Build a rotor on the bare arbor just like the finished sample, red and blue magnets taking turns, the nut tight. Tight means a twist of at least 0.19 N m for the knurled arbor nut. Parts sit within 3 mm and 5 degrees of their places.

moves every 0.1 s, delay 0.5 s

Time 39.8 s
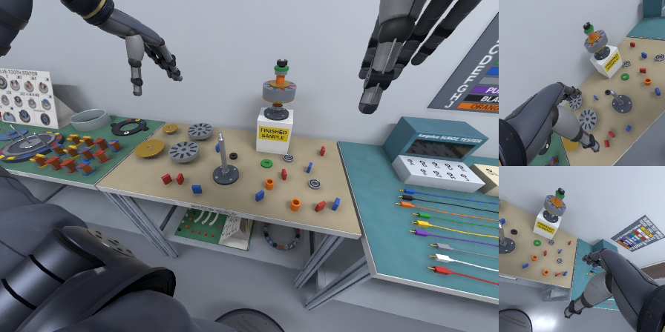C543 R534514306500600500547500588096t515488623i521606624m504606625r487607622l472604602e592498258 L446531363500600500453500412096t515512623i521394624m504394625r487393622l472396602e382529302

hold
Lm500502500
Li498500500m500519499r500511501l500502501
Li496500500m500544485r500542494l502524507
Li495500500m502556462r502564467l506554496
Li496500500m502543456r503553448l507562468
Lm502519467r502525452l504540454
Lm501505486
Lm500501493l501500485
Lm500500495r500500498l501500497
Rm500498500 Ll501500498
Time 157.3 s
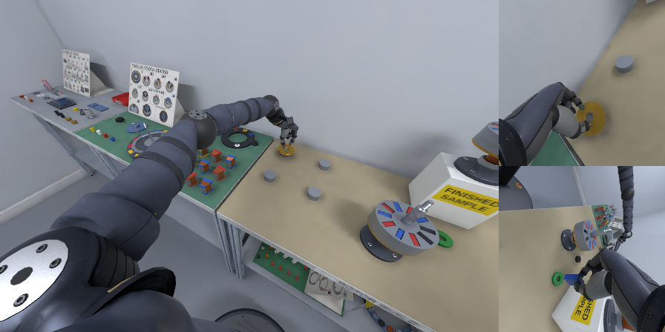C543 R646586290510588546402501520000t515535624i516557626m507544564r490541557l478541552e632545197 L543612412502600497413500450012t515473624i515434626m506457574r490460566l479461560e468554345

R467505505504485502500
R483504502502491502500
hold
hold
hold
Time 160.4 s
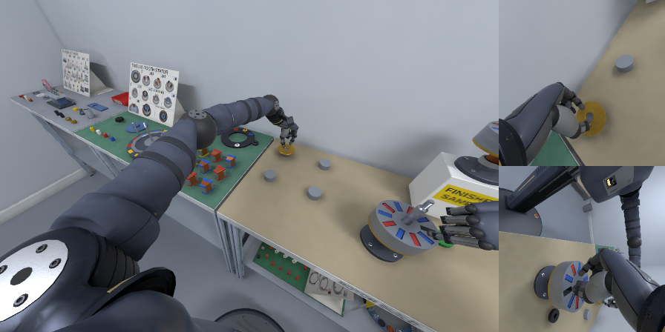C543 R604586296493589545401500485011t515528625i515565626m507543566r490543558l478541553e633544204 L543612412502600497413500450012t515473624i515434626m506457574r490460566l479461560e468553345

R526499501490537505500m500500502r500500502e499494497
R528500501490537506500m500500502l500501501e499494498
R531502501491536507500m500500502
R533502501492536508500
R534504501493536509500m500501502
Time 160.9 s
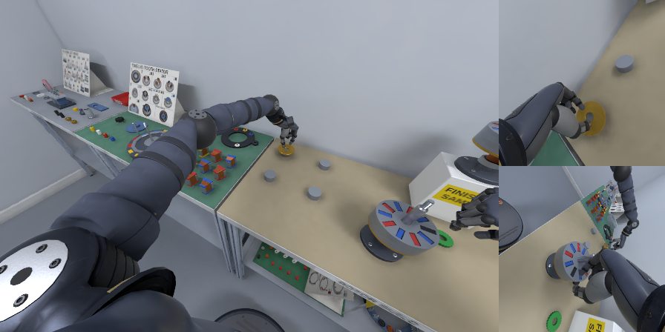C543 R615583295517597520415504552011t515528624i515566626m506543571r490540565l479538558e632542197 L544612412502600497413500450012t515473624i515434626m506457574r490460566l479461560e468553345

R535506502495536509500
R537507502497536510500
R539508502498536510500
R540509502499536510500e500498503
R540509502501536510500e500497503
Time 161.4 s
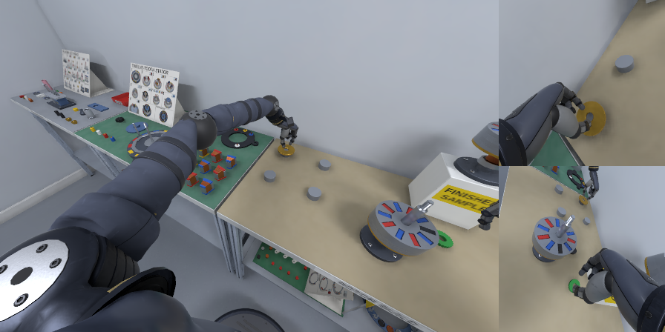C543 R632584294507600493467509594011t515528624i515566626m506543573r490540566l479539560e632540197 L544612412502600497413500450012t515473624i515434626m506457574r490460566l479461560e468554345

R541509501503536510500
R542512501504536509500
R543513502505536509500
R544514503506536508500
R544514504507536506500
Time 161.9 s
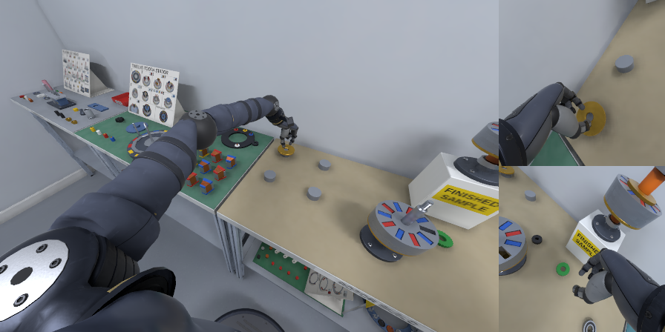C543 R652588295481598493532513594012t515528624i515566626m506544574r490540566l479539560e632540199 L543612412502600497413500450012t515473624i515434626m506457574r490460566l479461560e468554345

R544515504508536505500e501499513
R545516505509535504500
R545517505509535503500
R545520506509536502500
R544521509510536500500
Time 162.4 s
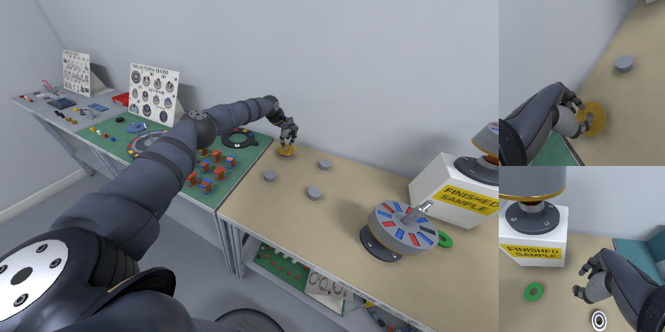C543 R675595297467592520582517554012t515528624i515566626m506544574r490540566l479539560e632542202 L543612412502600497413501450012t515473624i515434626m506457574r490460566l479461560e468554345

R541522510509534499500
R531521508507527498500
R520517506505519498500
R510509504502511499500
hold
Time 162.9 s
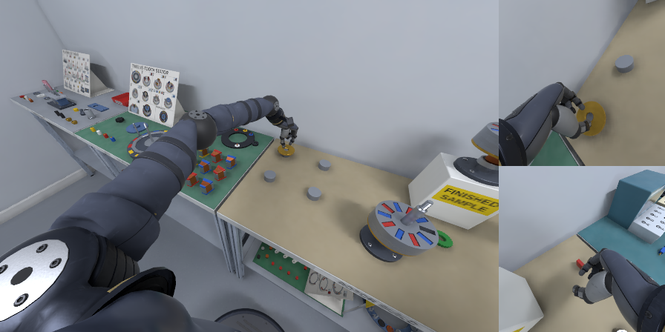C543 R701604301486584552598520494012t515528624i515566626m506544574r490540566l479539560e633544213 L543612412502600497413501450012t515473624i515434626m506457574r490460566l479461560e468554346

hold
R499500500
R500501500
R500505501
R500509501
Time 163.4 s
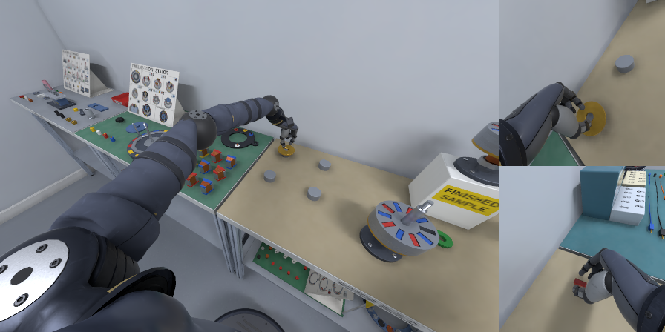C543 R714612304509579561590520460012t515528624i515566626m506544574r490540566l479539560e632550229 L543612412502600497413500450012t515473624i515434626m506457574r490460566l479461560e468554345

R500512501
R500513500
R499511500
R499508500
hold
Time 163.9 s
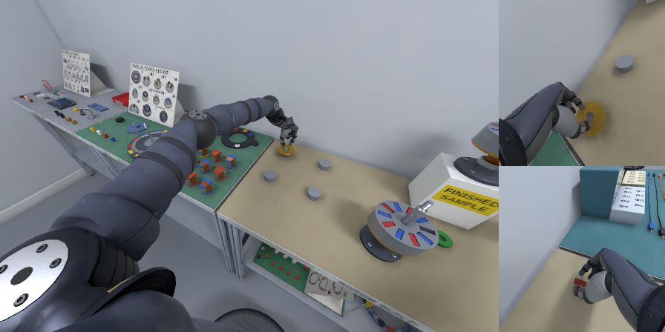C543 R714614304509579561590520460012t515528624i515566626m506544574r490540566l479539560e631550230 L543612412502600497413500450012t515473624i515434626m506457574r490460566l479461560e468554345

hold
R500500500
hold
Rt500505500i500494500
R499500499i501493500
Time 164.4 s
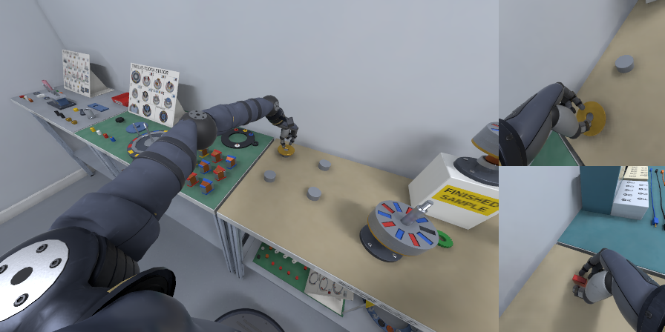C543 R714620305509579561590520460012t515528624i515566626m506544574r490540566l479539560e631554232 L543612412502600497413500450012t515473624i515434626m506457574r490460566l479461560e468554345

Rt500505500i501493500
R500499499t500505500i501492500
Rt500505500i501493500
Rt500501500i500496499
Rt501507497i502491496m500500499r500500499l500500499
Rt501512495i502487494m500500497r500500497l500500497
Rt502516494i503485494l501500497
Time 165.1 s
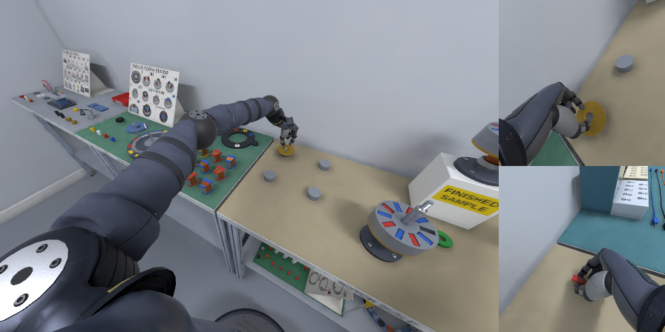C543 R714620304509579561590520460004t515533625i516560626m506544574r490540566l479539560e631554232 L543612412502600497413500450012t515473624i515434626m506457574r490460566l479461560e468554345

Rm500500497r500500497
R499497499t502514496m500500497r500500497l501501498
R498488500501497500500m500500497l501501498
R496476500501494499500t502513496m500500497r500500497l500500498
R484464499502487498500m500500497r500500497l500500498
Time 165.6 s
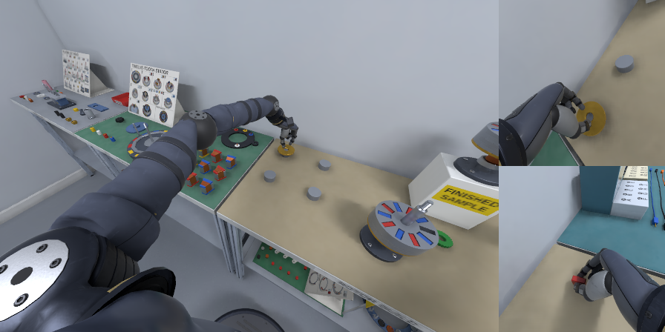C543 R714620304509579561590520460001t515534624i516557626m506544573r490540564l478539558e631554231 L543612412502600497413500450012t515473624i515434626m506457574r490460566l479461560e468554345

R470456499503480498500
R459457498504477498500m500500497r500501497l500501498
R451463499504476498500
R446470500504475498500t503513496m500500497l500501498e497496455
R444475500503476499500e496498463
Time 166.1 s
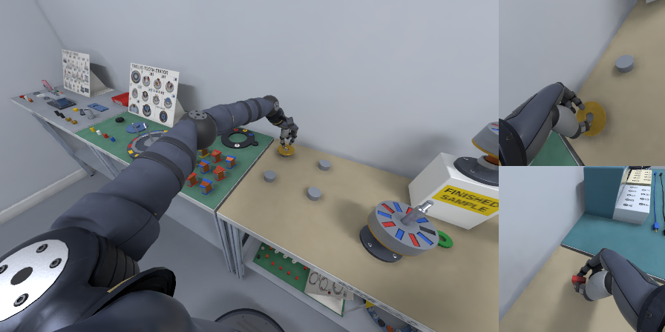C543 R712613304506578562592519467000t515535624i517557626m506544568r490540560l479540555e632551228 L543612412502600497413500450012t515473624i515434626m506457574r490460566l479461560e468554345

R442478500502476499500i501485494m500501498r499501499l500501499
R441481500502476500500
R440485499501477500500
R440489499501477499500r500502499
R439492500500477499500
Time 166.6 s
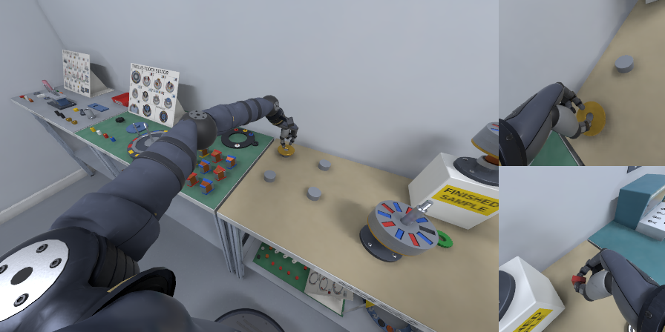C543 R687593304482574564598516510000t515535624i517557626m506544564r490541557l478541552e633544202 L543612412502600497413500450012t515473624i515434626m506457574r490460566l479461560e468554345

R438494499499478499500
R438497499498478499500
R438500498498478498500
R439503498498478497500e500497503
R443505498497478496500e502495508
